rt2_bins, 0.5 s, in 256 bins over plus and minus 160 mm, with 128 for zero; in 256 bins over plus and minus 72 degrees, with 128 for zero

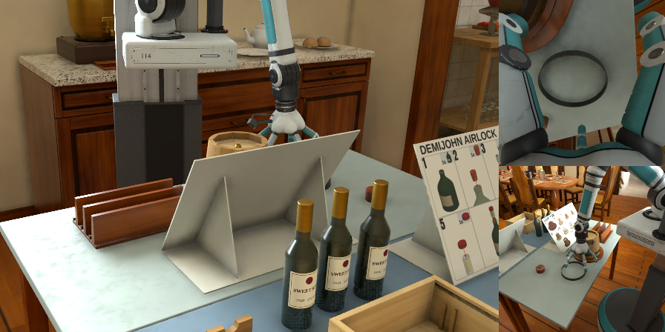R 317 341 72, -5 11 -99, -51 85 12, 158, tips 0 -106 135, 103 -33 134, 64 87 134, -63 87 135, -102 -33 135. Base. Camera 1796 -153 624, -91 23 -35, 24 97 4

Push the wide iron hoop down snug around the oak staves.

0 128 129 130 128 128 128 0 128 130 129 125 129 130 126 126 130 129 127 129 130 129 130 128 128 128
